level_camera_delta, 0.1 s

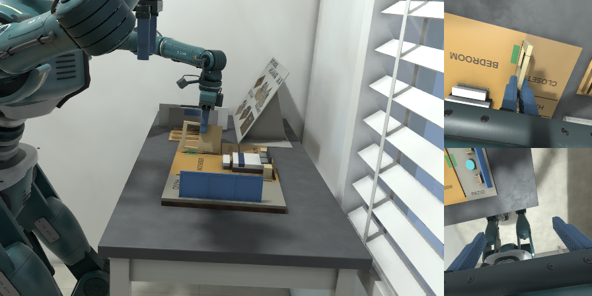R -139 108 931, 0 100 0, 3 0 -100, 110. L -30 385 1383, -8 100 0, 1 0 100, 5. Base. Camera 487, 2 31 95, 100 -7 0

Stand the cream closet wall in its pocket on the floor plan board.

L500505500500500500495 B500500500
